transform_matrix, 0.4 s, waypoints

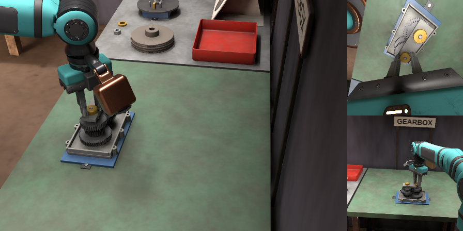R 568 -176 953, 0 0 -100, 99 12 0, 26. Camera 379 -986 1563, 35 70 -62, 89 -46 -1
matrix: -0.123 0.992 -0.004 0.568 0.992 0.123 0.002 -0.176 0.003 -0.004 -1.000 0.953; gripper: 0.026

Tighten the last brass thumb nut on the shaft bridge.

matrix: -0.041 0.999 -0.002 0.569 0.999 0.041 -0.004 -0.176 -0.004 -0.002 -1.000 0.953; gripper: 0.000
